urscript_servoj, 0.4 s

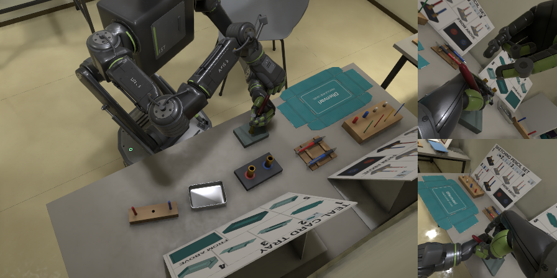R joints 89 17 -71 105 59 -93 80, 478 40 898, -2 17 -98, 100 8 -1, 14, tips 15 26 124, 15 67 125, 6 44 74, -10 40 66, -22 39 60. L joints 25 25 -41 107 56 -18 72, 486 -54 819, 0 -100 0, -100 0 0, 0, tips 16 -49 122, 24 -54 126, 5 -45 122, -10 -43 56, -22 -42 51. Torso joints 232. Base. Camera 706 -637 1640, -30 45 -84, 81 59 3
servoj([1.5602, 0.2953, -1.2335, 1.8249, 1.0288, -1.6301, 1.3956]) # right
rq_move(219) # right
set_thumb([0.015, 0.026, 0.124]) # right
set_index([0.015, 0.067, 0.125]) # right
set_middle([0.006, 0.044, 0.074]) # right
set_ring([-0.010, 0.040, 0.066]) # right
set_little([-0.022, 0.039, 0.060]) # right
servoj([0.4383, 0.4337, -0.7240, 1.8681, 0.9703, -0.3208, 1.2518]) # left
rq_move(255) # left
set_thumb([0.016, -0.049, 0.122]) # left
set_index([0.024, -0.054, 0.126]) # left
set_middle([0.005, -0.045, 0.122]) # left
set_ring([-0.010, -0.043, 0.056]) # left
set_little([-0.022, -0.042, 0.051]) # left
set_torso([0.232])
set_base([0.000, 0.000, 0.0000])

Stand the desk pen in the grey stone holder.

servoj([1.5393, 0.2847, -1.2510, 1.8235, 1.0005, -1.6147, 1.4075]) # right
rq_move(218) # right
set_index([0.015, 0.066, 0.125]) # right
set_little([-0.021, 0.039, 0.060]) # right
set_thumb([0.016, -0.056, 0.119]) # left
set_index([0.022, -0.046, 0.123]) # left
set_middle([0.005, -0.044, 0.122]) # left
set_little([-0.021, -0.041, 0.051]) # left
